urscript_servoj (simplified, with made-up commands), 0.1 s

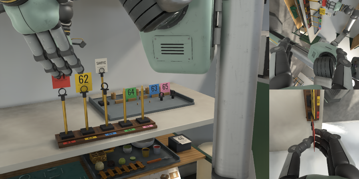R joints 110 33 -108 101 -70 15 25, 551 -120 305, 7 15 -99, -71 70 6, 0, tips 0 -8 145, 23 8 147, 0 6 147, -23 4 147. L joints 56 142 -61 129 -41 85 -132, 206 367 495, 11 -88 -47, 24 -44 87, 126, tips 0 76 145, 23 -74 147, 0 -74 147, -23 -74 147. Torso joints 896. Base. Camera -89 827 527, 32 -91 -27, -95 -32 -3
right: servoj([1.9238, 0.5766, -1.8833, 1.7712, -1.2232, 0.2568, 0.4282])
right: rq_move(255)
right: set_thumb([0.000, -0.008, 0.145])
right: set_index([0.023, 0.008, 0.147])
right: set_middle([0.000, 0.006, 0.147])
right: set_ring([-0.023, 0.004, 0.147])
left: servoj([0.9700, 2.4860, -1.0703, 2.2538, -0.7090, 1.4795, -2.3038])
left: rq_move(0)
left: set_thumb([0.000, 0.076, 0.145])
left: set_index([0.023, -0.074, 0.147])
left: set_middle([0.000, -0.074, 0.147])
left: set_ring([-0.023, -0.074, 0.147])
set_torso([0.896])
set_base([0.000, 0.000, 0.0000])

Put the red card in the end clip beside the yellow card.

right: servoj([1.9151, 0.5758, -1.8857, 1.7706, -1.2178, 0.2489, 0.4277])
right: set_thumb([0.000, 0.003, 0.140])
right: set_index([0.023, 0.003, 0.144])
right: set_middle([0.000, -0.002, 0.143])
right: set_ring([-0.023, -0.001, 0.144])
